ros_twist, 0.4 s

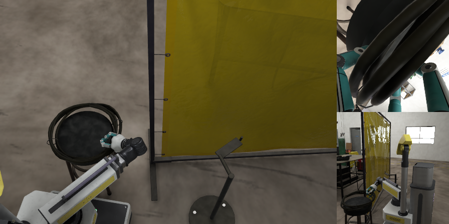R 475 -83 619, 25 80 -54, 14 53 84, 33, tips 0 -47 144, 3 19 140, 0 8 137. Camera -366 -501 2379, 52 6 -85, 16 -99 3

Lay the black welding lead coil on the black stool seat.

twist: {linear: {x: -0.001, y: -0.003, z: -0.004}, angular: {x: -0.02, y: 0.01, z: 0.00}}
gripper: {position: 0.142}
thumb: {thumb_x: 0.000, thumb_y: -0.113, thumb_z: 0.003}
index: {index_x: 0.200, index_y: 0.116, index_z: 0.018}
middle: {middle_x: -0.201, middle_y: 0.118, middle_z: 0.011}
